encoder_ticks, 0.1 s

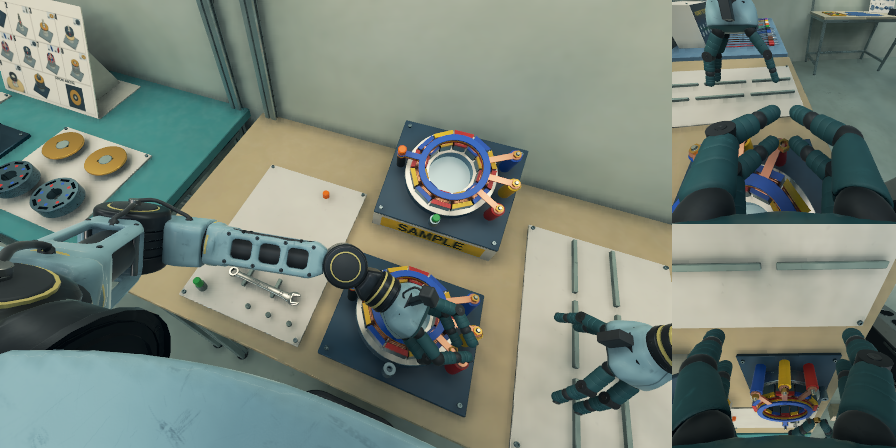R joints 81 86 -106 123 -92 60 35, 351 -291 987, 0 26 -97, -100 1 0, 112, tips 19 -66 132, 19 66 131, -19 66 131, -19 -66 131. L joints 39 37 -82 112 102 -27 26, 291 -110 1019, -14 -93 -34, -99 15 0, 8, tips 19 13 130, 19 -11 130, -19 -13 130, -19 13 130. Torso joints 843. Base. Camera 118 25 1530, 51 21 -83, 38 -93 0
2965,3023,841,3449,997,2732,2451,112,19,-66,132,19,66,131,-19,66,131,-19,-66,131,2495,2471,1113,3321,3211,1746,2348,8,19,13,130,19,-11,130,-19,-13,130,-19,13,130,843,0,0,2048

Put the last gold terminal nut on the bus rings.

2965,3023,841,3449,997,2732,2450,112,19,-66,132,19,66,132,-19,66,132,-19,-67,131,2503,2427,1096,3285,3190,1761,2365,8,19,13,130,19,-11,130,-19,-11,129,-19,11,130,843,0,0,2048
